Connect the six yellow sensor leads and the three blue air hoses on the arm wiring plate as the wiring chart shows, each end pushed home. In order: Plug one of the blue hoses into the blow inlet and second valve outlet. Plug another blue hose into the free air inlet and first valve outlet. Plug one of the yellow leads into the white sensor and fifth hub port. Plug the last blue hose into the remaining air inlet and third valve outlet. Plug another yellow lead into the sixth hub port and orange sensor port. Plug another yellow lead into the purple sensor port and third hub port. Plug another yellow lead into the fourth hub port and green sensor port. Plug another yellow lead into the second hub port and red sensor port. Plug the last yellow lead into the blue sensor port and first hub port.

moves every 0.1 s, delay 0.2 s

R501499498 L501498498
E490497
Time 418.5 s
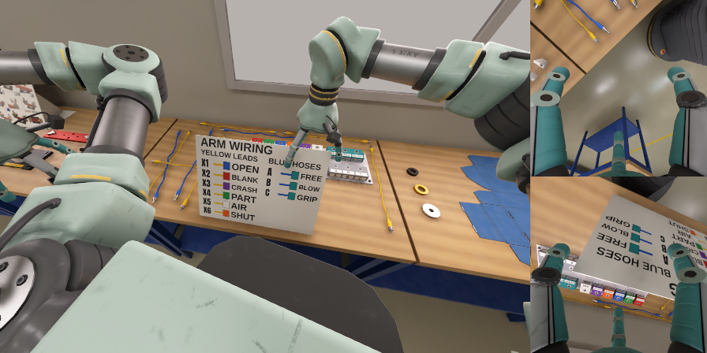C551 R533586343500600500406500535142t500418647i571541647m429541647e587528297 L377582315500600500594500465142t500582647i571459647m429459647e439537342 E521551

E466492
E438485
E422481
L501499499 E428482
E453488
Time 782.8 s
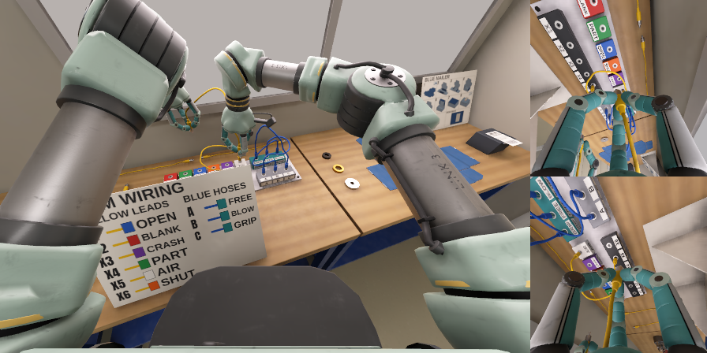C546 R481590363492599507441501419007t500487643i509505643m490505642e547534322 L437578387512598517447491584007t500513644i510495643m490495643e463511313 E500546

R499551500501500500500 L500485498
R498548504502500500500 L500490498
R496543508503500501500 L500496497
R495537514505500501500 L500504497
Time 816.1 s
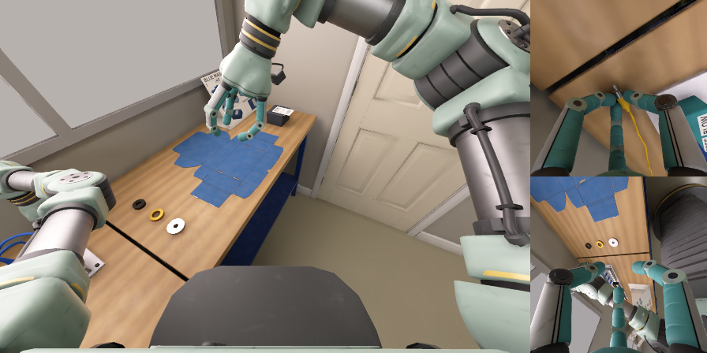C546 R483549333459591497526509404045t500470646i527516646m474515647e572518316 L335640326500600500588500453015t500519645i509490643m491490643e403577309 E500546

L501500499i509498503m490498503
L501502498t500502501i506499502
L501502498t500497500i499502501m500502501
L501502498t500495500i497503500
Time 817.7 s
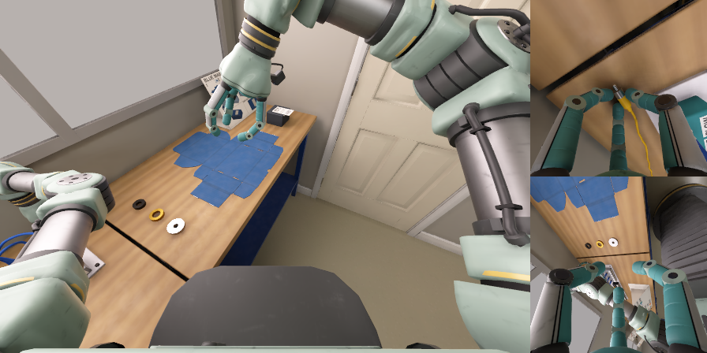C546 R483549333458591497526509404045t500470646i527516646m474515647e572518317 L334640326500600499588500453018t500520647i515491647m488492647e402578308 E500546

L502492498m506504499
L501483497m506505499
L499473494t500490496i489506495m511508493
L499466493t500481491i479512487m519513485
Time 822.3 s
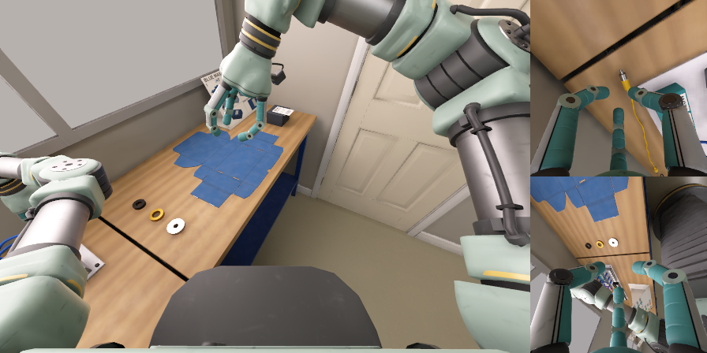C546 R483549333458591497526509404045t500470646i527516646m474515647e572518316 L335629326500600500587500451037t500527647i523487647m478487646e404570311 E500546

L508524498500511501500
L507526498500510501500t500495500i496503500m503502500
L505523499501507500500i495503500m504502500
L504518499t500495500i495503500m504502500
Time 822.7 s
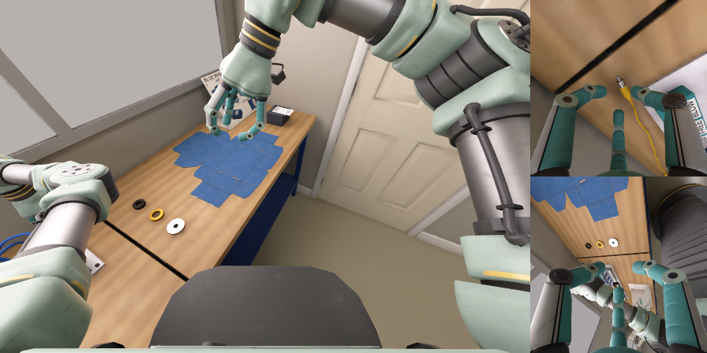C546 R483549333458591497526509404045t500470646i527516646m474515647e572518316 L337636326500600500582500442038t500527647i524486647m477486647e406575311 E500546

L502511499500502500500t500495500i495503500m504502500
L502506498500501500500t500495500i495503500m504503500
Lt500495500i495503500m504503500
L501502498t500495500i495503500m504503500
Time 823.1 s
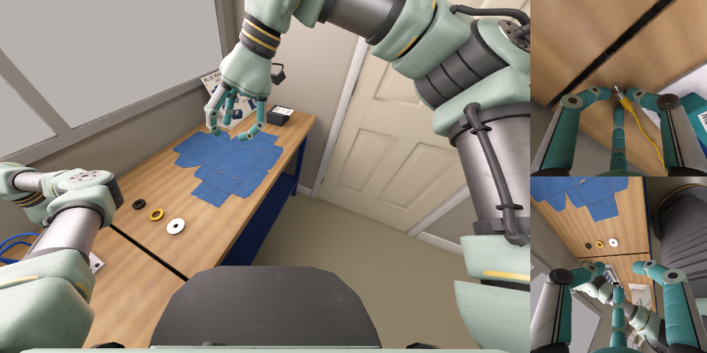C546 R483549333458591497526509404045t500470646i527516646m474515647e572518316 L337640326500600500579500439025t500520647i518490647m481489647e406578310 E500546

Lt500495500i495503500m504502500
Lt500500499i499501500m505503500
Lt500491496i489507494m510506495
Lt500482491i479513486m519512487
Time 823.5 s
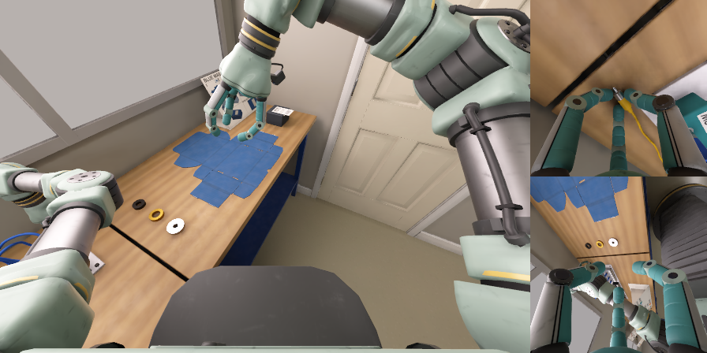C546 R483549333458591497526509404045t500470646i527516646m474515647e571518317 L337640326500600501579500439019t500518647i515491647m485491647e405578310 E500546

Lt500475486i471516479m525515481
Li479516483m518514486
Li481515484m519513485
hold
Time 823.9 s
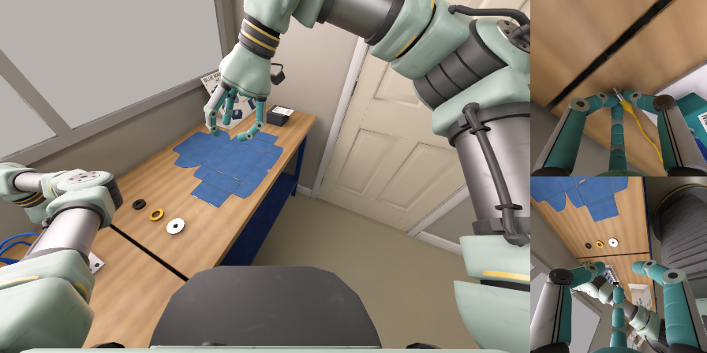C546 R483549333458591497526509404045t500470646i527516646m474515647e571518317 L337641326500600500579500439006t500516646i505493643m494493643e405578310 E500546

hold
L500500499
L500496498
L499490497
L499481495
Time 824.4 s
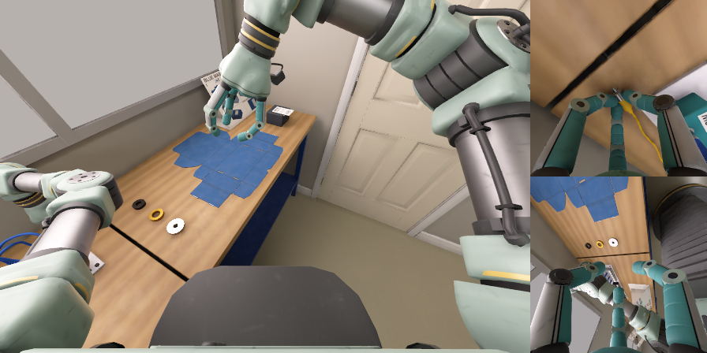C546 R483549333458591497526509404045t500470646i527516646m474515647e571518317 L337641326500600500579500439006t500516646i505493643m494493643e405578310 E500546

L499471494
L499465493
L499465493
L499470493
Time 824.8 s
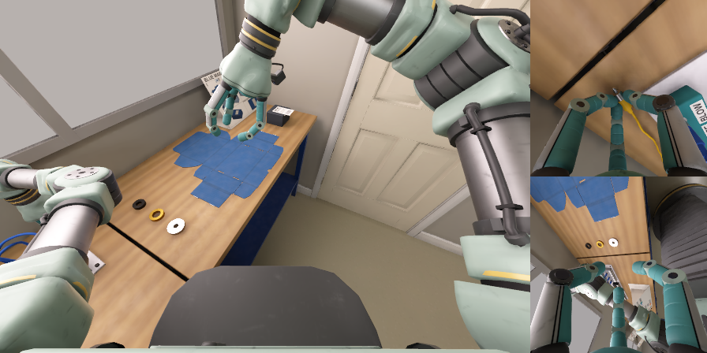C546 R483549333459591497526509404045t500470646i527516646m474515647e572518316 L337634324500600500579500439006t500516646i505493643m494493643e406574311 E500546

L499478495
L499486496
hold
hold
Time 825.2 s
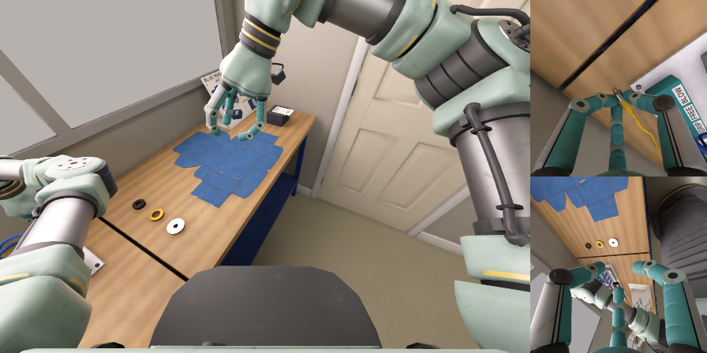C546 R483549333458591497526509404045t500470646i527516646m474515647e572518316 L336627323500600500579500439006t500516646i505493643m494493643e405569312 E500546

hold
hold
hold
hold
hold
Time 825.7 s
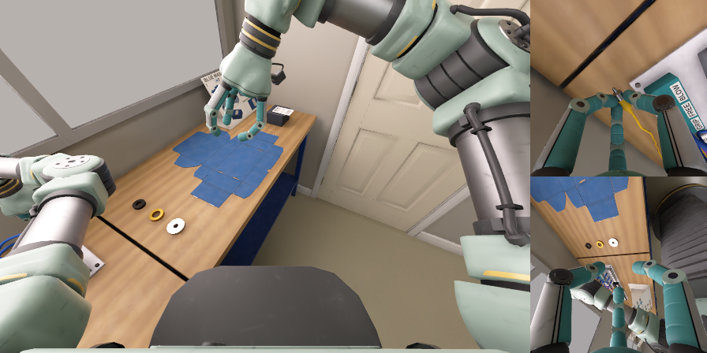C546 R483549333458591497526509404045t500470646i527516646m474515647e572518316 L336626323500600500579500439006t500516646i505493643m494493643e405569312 E500546

hold
hold
hold
L503496499500502500500
R502500498 L504493500501505499500
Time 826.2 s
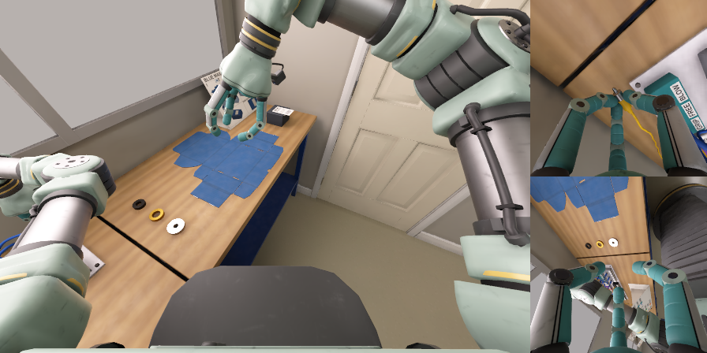C546 R483549333458591497526509404045t500470646i527516646m474515647e572518316 L336626323500600500579500439006t500516646i505493643m494493643e405569312 E500546

R503502498 L506489502502510499500
R504503498 L508484503502514498500
R505504497500501500500 L510480504503519498500
R506505497 L512477505503522497500
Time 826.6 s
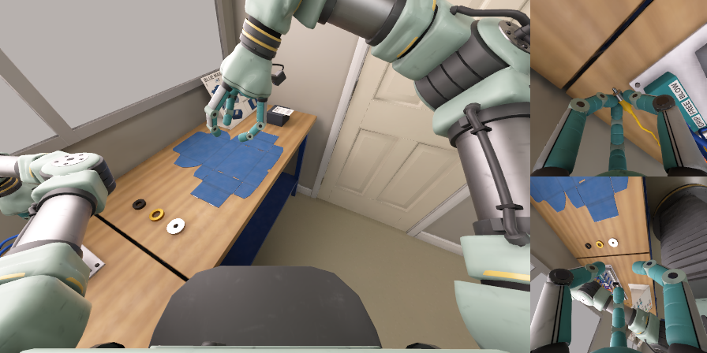C546 R483550333458591497526509404045t500470646i527516646m474515647e573518316 L337624324501600502574500433006t500516646i505493643m494493643e406566313 E500546

R506506497 L512475505504524497500
R507506497500501500500 L513474506504525497500
R506506497 L513473506505526497500
R506506497500501500500 L513473506505526497500
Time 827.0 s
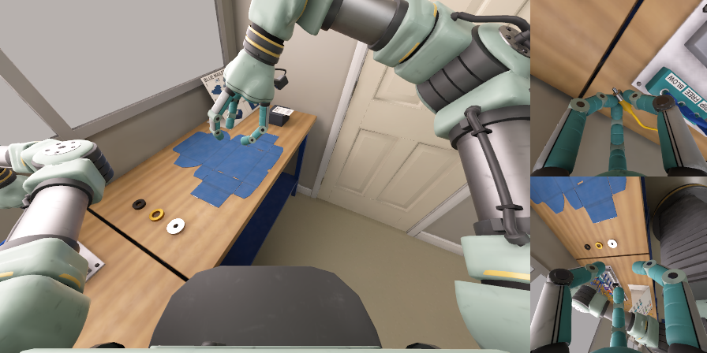C546 R485552332459591497525509404045t500470646i527516646m474515647e574520317 L341616326505600505553501415006t500516646i505493643m494493643e407559315 E500546

R506506497500501500500 L513473506506526497500
R506507497500501500500 L513474506506526498500
R506507497 L513474506506526498500e503469499
R506506498500501500500 L513474505506526499500e501467498
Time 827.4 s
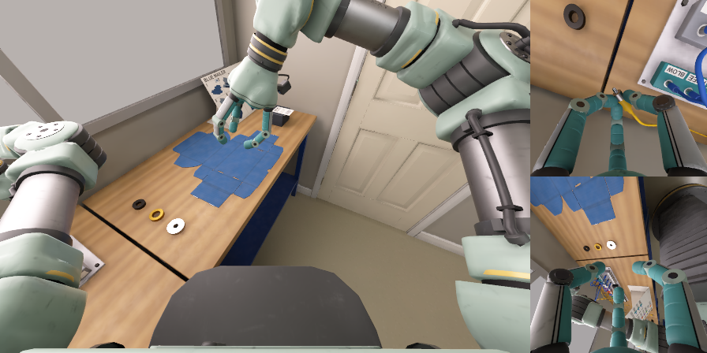C546 R486554332459591498524509403045t500470646i527516646m474515647e576521317 L344610328510599509531505405006t500516646i505493643m494493643e408549315 E500546

R507506498 L513473505506526499500e502467497
R507506497500501500500 L513473505507526499500e502470496
R506506497500501500500 L513473506507526499500
R506506497 L513474506508525499500
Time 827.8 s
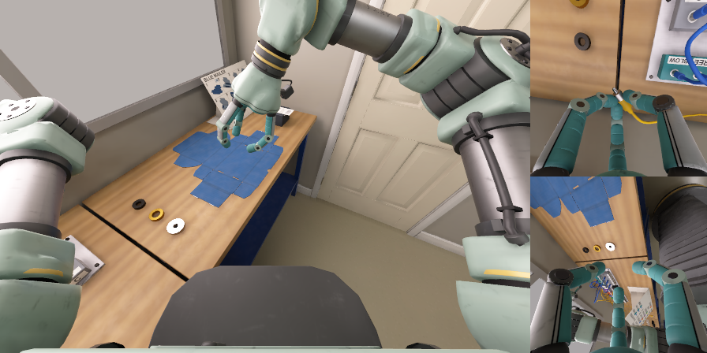C546 R488556332459591498523509403045t500470646i527516646m474515647e578523317 L348602330514598512503511401006t500516646i505493643m494493643e409538315 E500546

R506506497500501500500 L513474506508525499500
R506506497 L513474506508525500500
R506506497500502500500 L513474506508525500500
R506506497 L514474506508525500500
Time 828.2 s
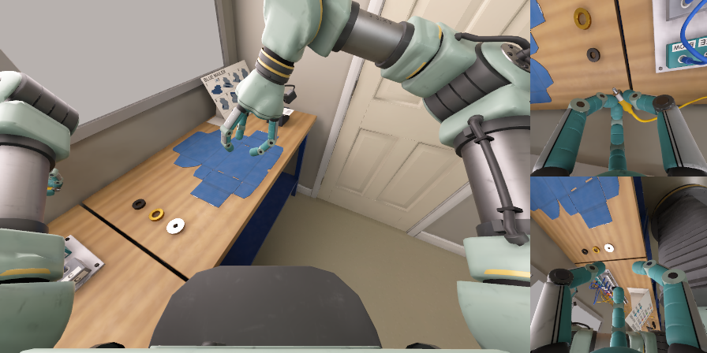C546 R489559331459591498522508403045t500470646i527516646m474515647e580524317 L351594333518597516477520405006t500516646i505493643m494493643e410529313 E500546

R506506497 L513473506509525500500
R506506497 L513473506509525501500
R506506497500501500500 L513473505510525501500
R506506497 L513474505510525501500
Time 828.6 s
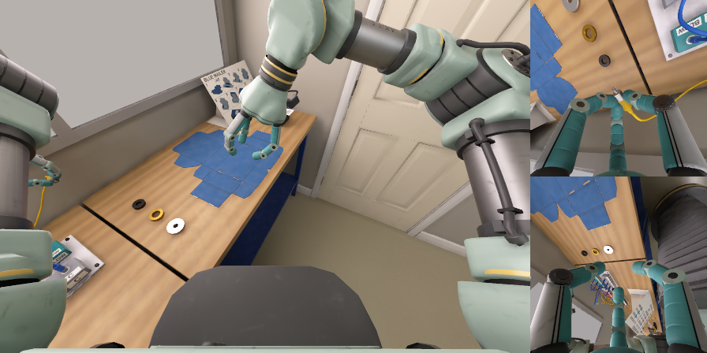C546 R491561331459591499521508403045t500470646i527516646m474515647e582525317 L356586335523595519449529419006t500516646i505493643m494493643e410521310 E500546

R507506497 L513474506510525501500
R506506497500501500500 L513474506510524502500
R506506497 L513474506511524502500
R506506497 L514474506511524502500
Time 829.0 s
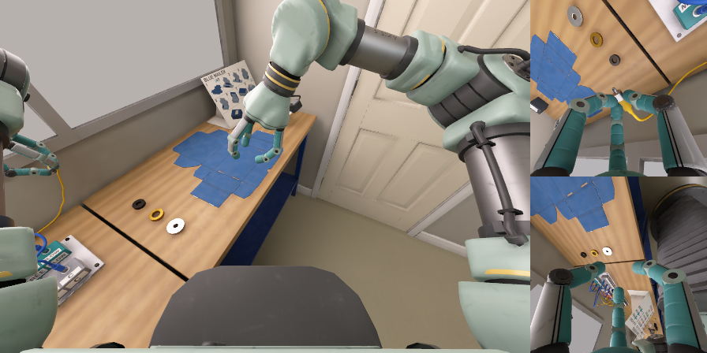C546 R492563330459591499520508402045t500470646i527516646m474515647e584527317 L359579337527594522432535436006t500516646i505493643m494493643e411513307 E500546

R506506497500501500500 L513474505512524502500
R506506497 L513474505512524503500
R506506497 L513473505512524503500
R506506497500501500500 L513473506512524503500
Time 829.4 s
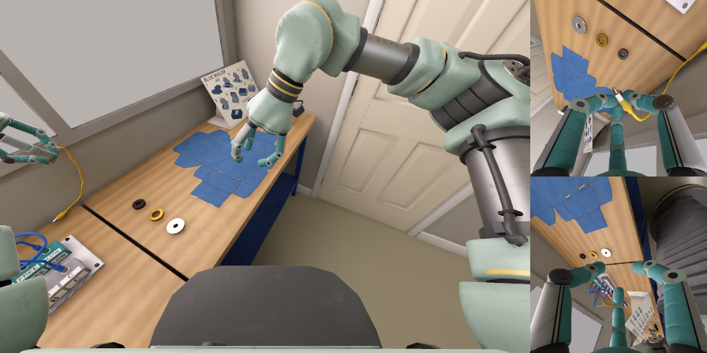C546 R494565330459591500519508402045t500470646i527516646m474515647e585528317 L363572339531591526417540460006t500516646i505493643m494493643e411506302 E500546

R506506498 L514473506512523503500e496482485
R506506498500501500500 L515474505512523503500
R506506498 L519474505513523504500
R505505497501501500500 L526474504513523504500
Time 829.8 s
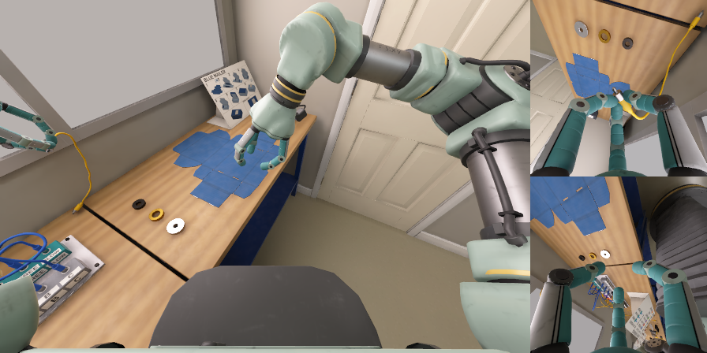C546 R495568330459591500518508402045t500470646i527516646m474515647e587530317 L367563342536589529409540491006t500516646i505493643m494493643e410500297 E500546

R504503498 L537474502514523504500
R504502498 L547474500514522504500
L557474498514522504500
L564473497514522505500
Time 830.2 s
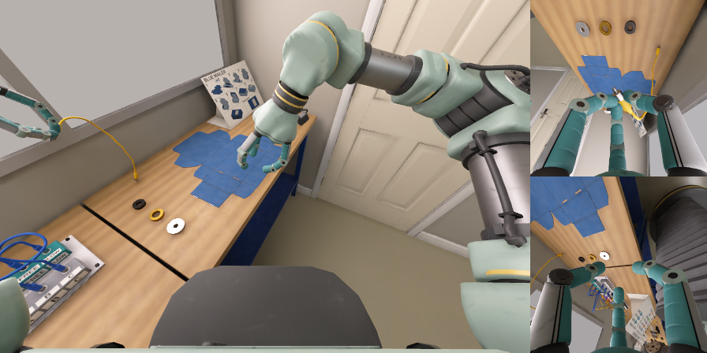C546 R496569329459591501517509402045t500470646i527516646m474515647e588531316 L376557343539586532408536515006t500516646i505493643m494493643e416491293 E500546

L568473496514522505500e545467480
L570474496514522505500e547470479
L570474495514522505500e551476483
L570474496515522505500e557483489
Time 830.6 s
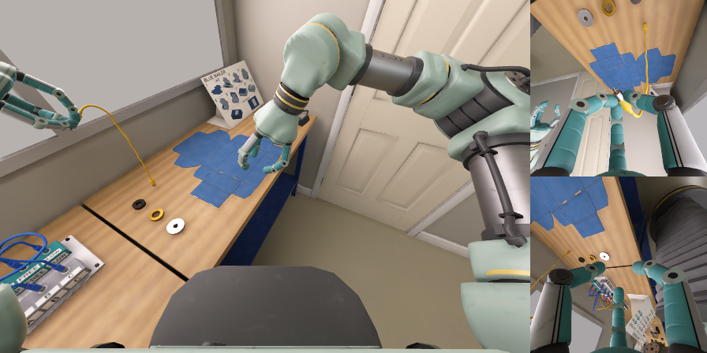C546 R497570329459591501517509402045t500470646i527516646m474515647e588531316 L396549343543583536413527541006t500516646i505493643m494493643e429481286 E500546

L570474496515521505500e561489492
L569475497515521505500e562494493
L565476496514519505500e555495490
L557479496513517505500
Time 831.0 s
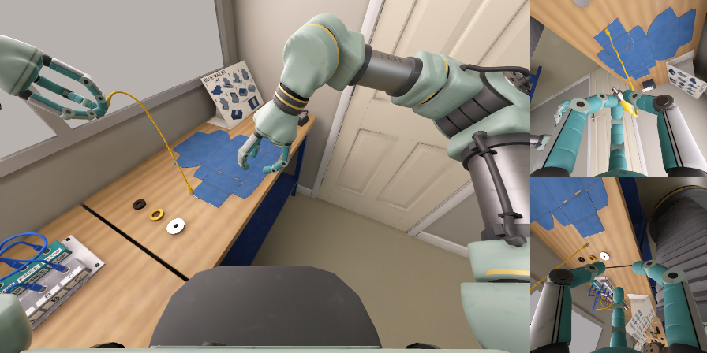C546 R496570329459591501517509402045t500470646i527516646m474515647e588531316 L418541342546580539424514563006t500516646i505493643m494493643e448475282 E500546

L544483497511513504500
L531488497508509502500
L518492498505506501500
L509496498502503500500
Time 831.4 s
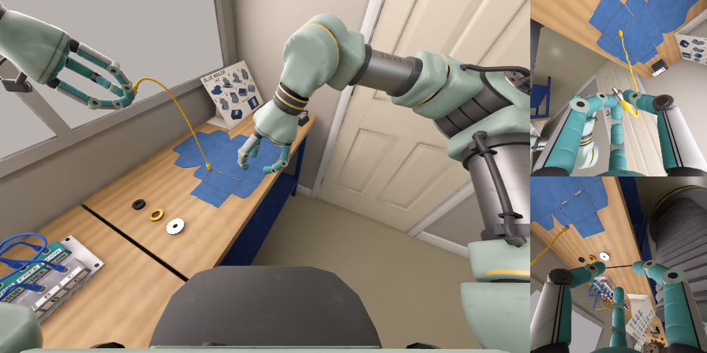C546 R496570329459591501517509402045t500470646i527516646m474515647e588531317 L434535342549577541435501576006t500516646i505493643m494493643e460474278 E500546

L503498499
hold
hold
hold
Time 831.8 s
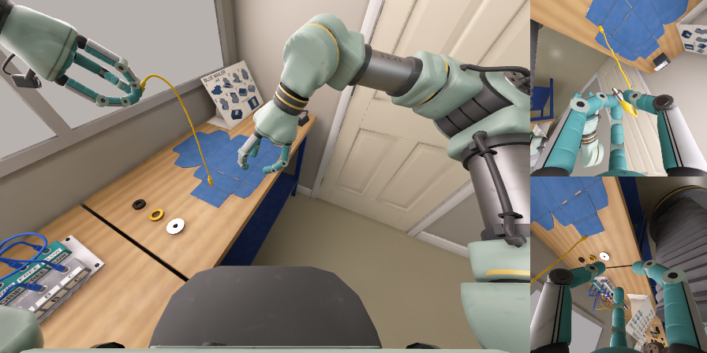C546 R496570329459591501517509402045t500470646i527516646m474515647e588531316 L435535342550577541437500577006t500516646i505493643m494493643e462473277 E500546

hold
hold
L499499498
hold
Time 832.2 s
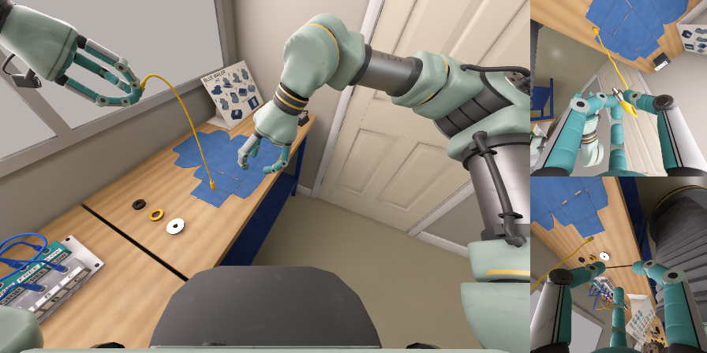C546 R496570329459591501517509402045t500470646i527516646m474515647e588531316 L435535342550577541437500577006t500516646i505493643m494493643e462473277 E500546

hold
hold
B499499505
B497496514
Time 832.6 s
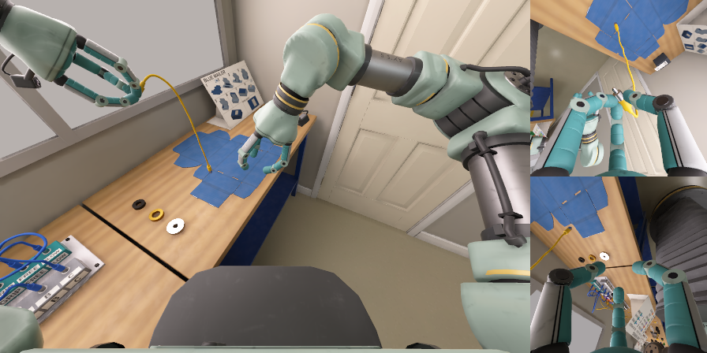C546 R496570329459591501517509402045t500470646i527516646m474515647e588531316 L435535342550577541437500577006t500516646i505493643m494493643e462473277 E500546

B494493526
B492489538
B489486549
B487484558
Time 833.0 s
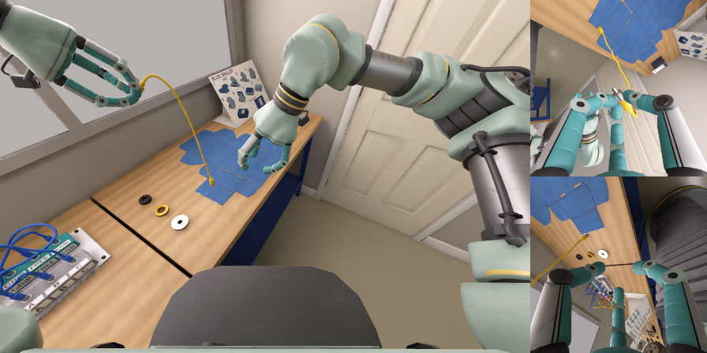C546 R497570329459591501517509402045t500470646i527516646m474515647e588531316 L435535341550577541437500577006t500516646i505493643m494493643e462473276 E500546

B486482566
B485479573
B484478578
R501499499 B484477581
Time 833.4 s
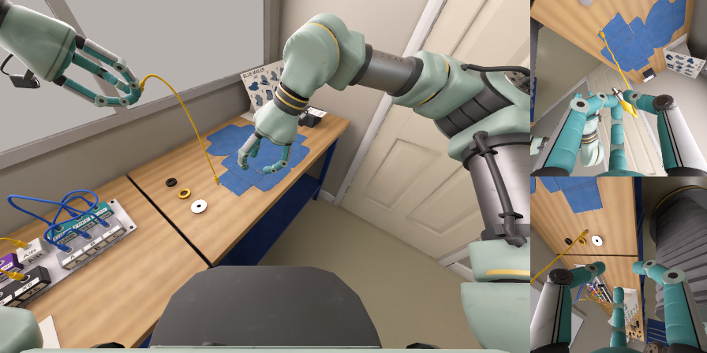C546 R496570329459591501517509402045t500470646i527516646m474515647e590531315 L435535342550576541437500577006t500516646i505493643m494493643e462473279 E500546

B484477581
B483477580
B484478577
B485480573
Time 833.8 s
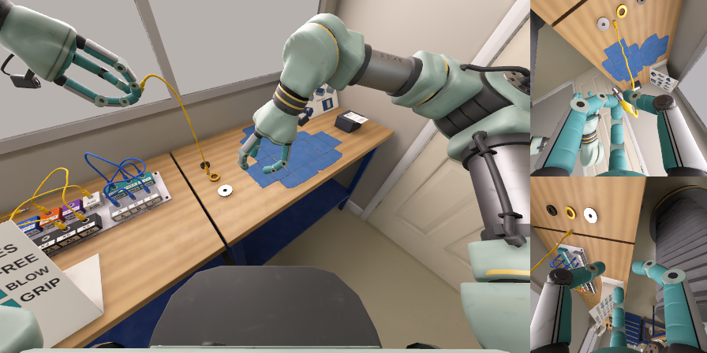C546 R496570329459591501517509402045t500470646i527516646m474515647e589531315 L435535342550576541437500577006t500516646i505493643m494493643e462473279 E500546

B486482566
B488484558
B490486548
B492490538
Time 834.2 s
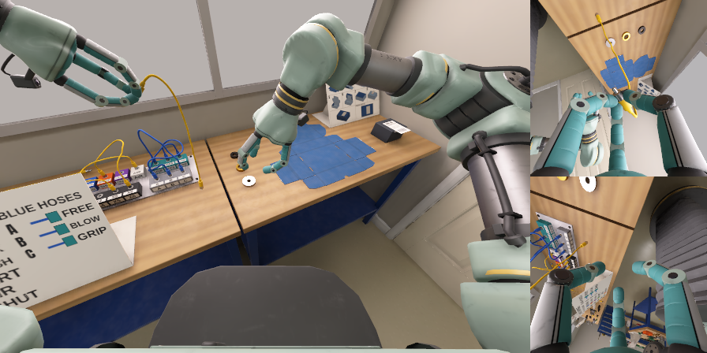C546 R496570330459591501517509402045t500470646i527516646m474515647e588531317 L435535342550576541437500577006t500516646i505493643m494493643e461473277 E500546

B494493526
B497496513
hold
hold
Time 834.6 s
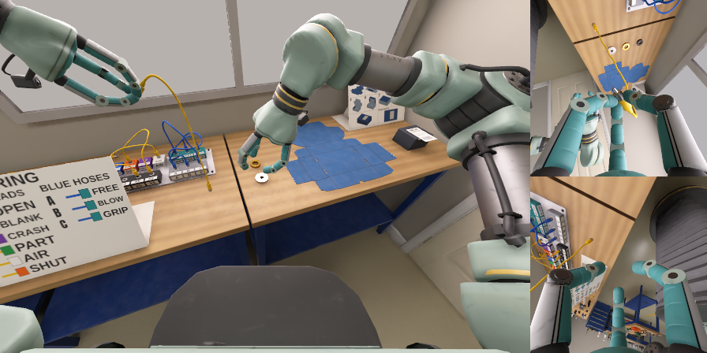C546 R496570330459591501517509402045t500470646i527516646m474515647e588531317 L435535342550576541437500577006t500516646i505493643m494493643e461473278 E500546

hold
hold
hold
hold
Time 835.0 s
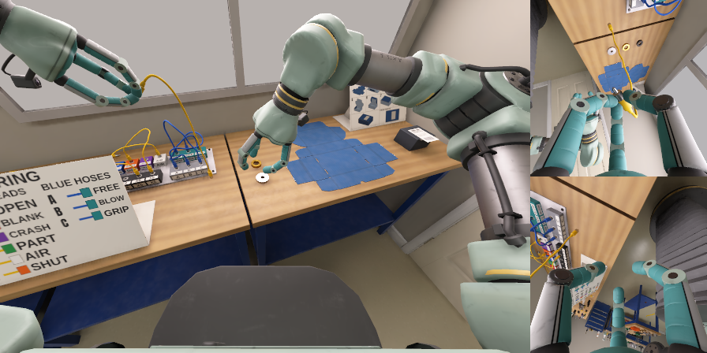C546 R496570329459591501517509402045t500470646i527516646m474515647e588531316 L435535342550577541437500577006t500516646i505493643m494493643e462473277 E500546

R498502500 L500500498
R496507504 L500503499
R491516509 L500506499
R487523513 L500510499
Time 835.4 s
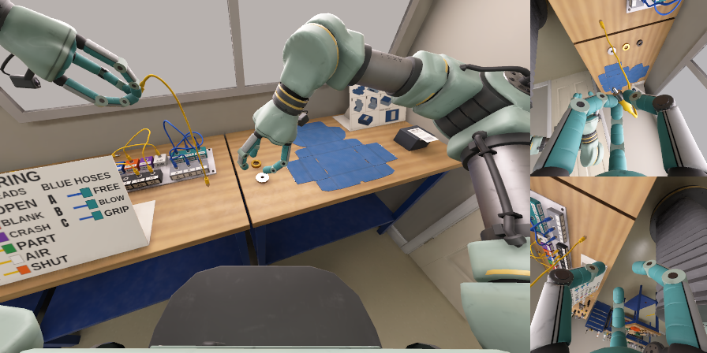C546 R496571330459591501517509402045t500470646i527516646m474515647e587532317 L435536342550577541437500577006t500516646i505493643m494493643e461473277 E500546

R483531517 L500513498
R479536520 L500516498
R478539522 L500517497
R477541523 L500517498
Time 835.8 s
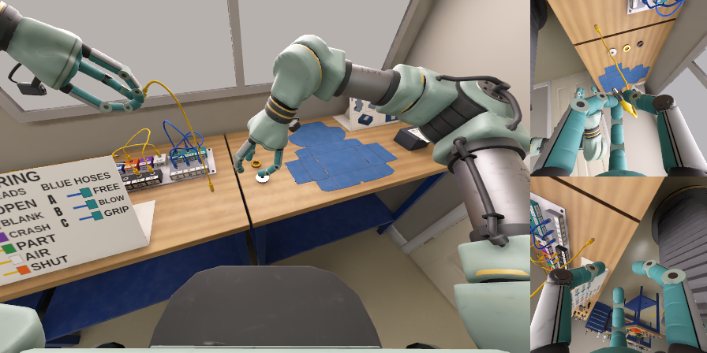C546 R491579335459591501517509402045t500470646i527516646m474515647e583537319 L435539341550577541437500577006t500516646i505493643m494493643e462474278 E500546

R477541523 L500517497
R477542523 L500518497
R477541523 L500518497
R477542523 L500518498
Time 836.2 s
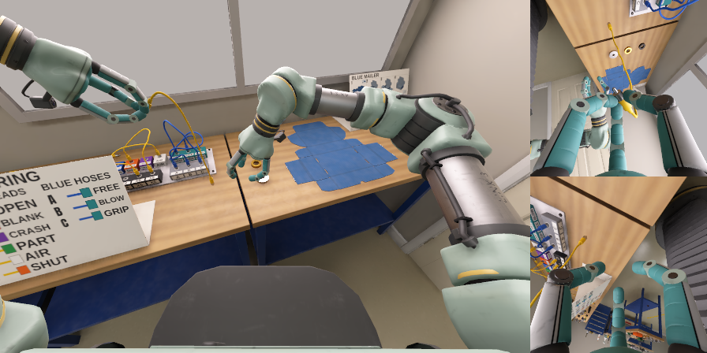C546 R484592342459591500518508402045t500470646i527516646m474515647e575545322 L435545341550576541437500577006t500516646i505493643m494493643e462476281 E500546

R477542523 L500518498
R477541523 L500517498
R479538521 L500516498
R481533519 L500514498500499500500
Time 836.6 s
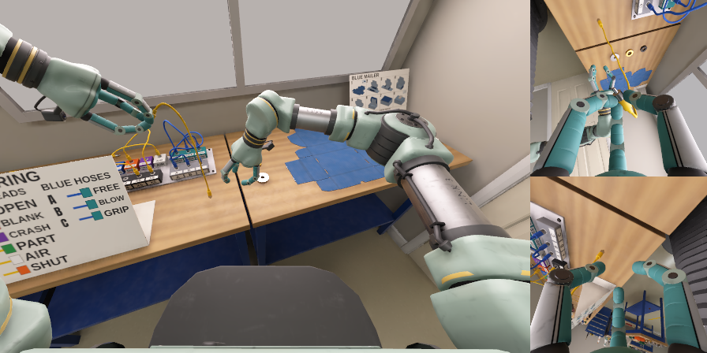C546 R477605350459591500518508402045t500470646i527516646m474515647e567553324 L435551341550577541437500577006t500516646i505493643m494493643e461477283 E500546

R486526514 L501511498
R490518510 L501507498
R495510505 L501504498
hold
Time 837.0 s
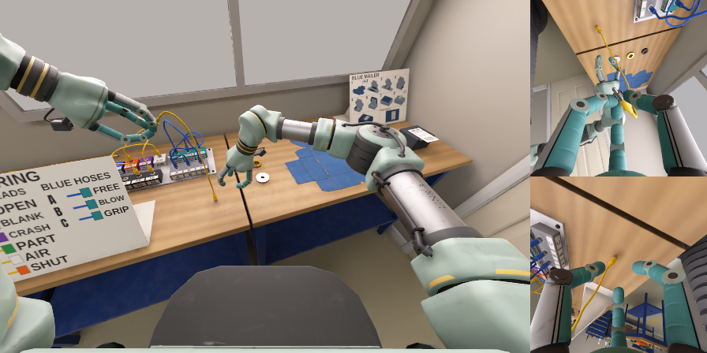C546 R471615355459591500518508402045t500470646i527516646m474515647e559559324 L435555341550576541436500577006t500516646i505493643m494493643e461479285 E500546

hold
hold
hold
hold
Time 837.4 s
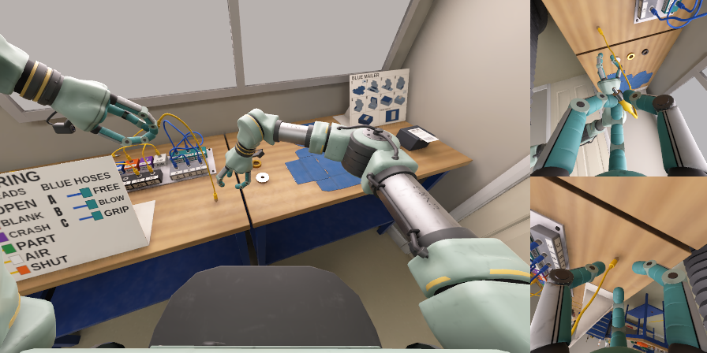C546 R471616356459591501517509402045t500470646i527516646m474515647e558560324 L435556341549577541436500577006t500516646i505493643m494493643e461479286 E500546

R503499495
R506499490500501500500
R507500485499504500500
R507501481498508500500
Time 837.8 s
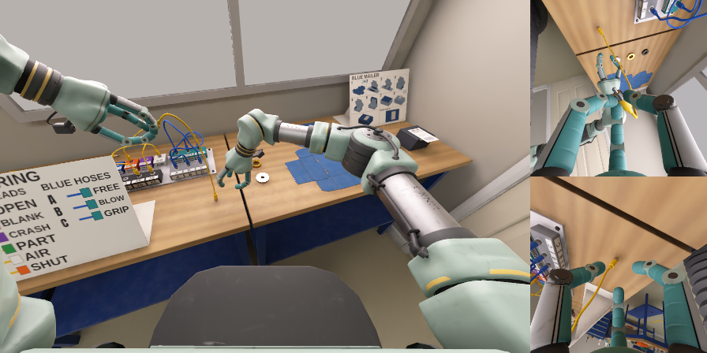C546 R471616355459591501517509402045t500470646i527516646m474515647e559560324 L435556341549577541436500577006t500516646i505493643m494493643e461479286 E500546

R501504481496513499500
R496506483495519499500
R490508486494522498500
R487509487494525498500
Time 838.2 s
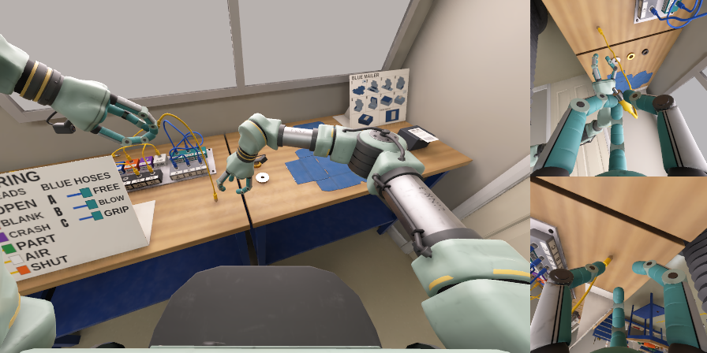C546 R471618350460592503503505400045t500470646i527516646m474515647e562561324 L435556341549577541436500577006t500516646i505493643m494493643e461479286 E500546

R486509488494525499500
R485509489495525499500
R484511494496522500500
R480514501497518500500
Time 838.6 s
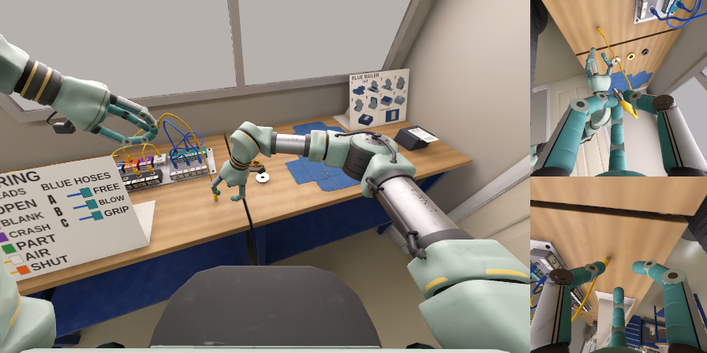C546 R468621347462592507479499402045t500470646i527516646m474515647e558563324 L435556341549577541436500577006t500516646i505493643m494493643e461479286 E500546

R477518510498512500500
R474522517
R476524519500503500500
R479525517
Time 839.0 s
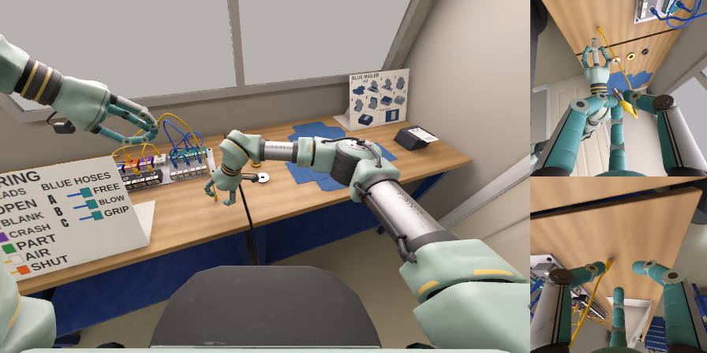C546 R461626349464593510464496407045t500470646i527516646m474515647e550567323 L435556341549577541436500577006t500516646i505493643m494493643e461479286 E500546

R485522512
R490518507
R495511503
hold
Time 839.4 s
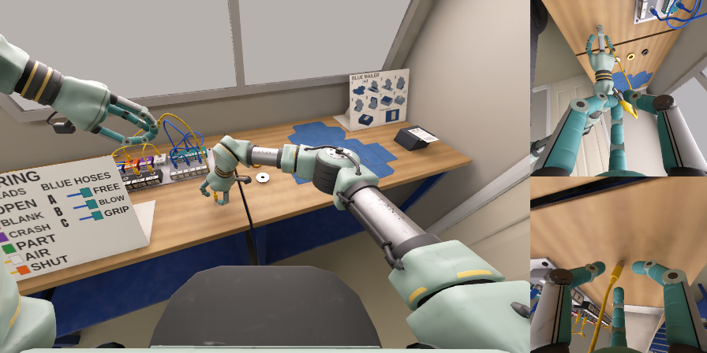C546 R455634354464593510463496407045t500470646i527516646m474515647e541571321 L435556341549577541436500577006t500516646i505493643m494493643e461479286 E500546

R500501499
Rt500504500i497498500m504498500
Rt500511500i490494500m510494500
R501499499t500511500i490494500
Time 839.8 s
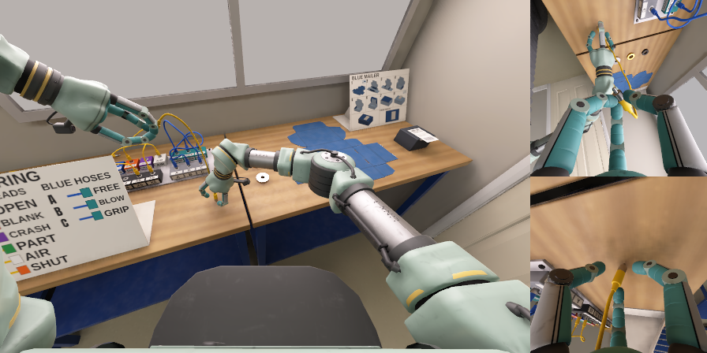C546 R454636354464593511463496407041t500472646i525515646m476514647e540572321 L435556341549577541436500577006t500516646i505493643m494493643e461479286 E500546

R501499499t500504499i494497498m506497498
Rt500514494i482490491m518489490
Rt500504499i495497498m505497498
Rt500512495i486491493m514492493
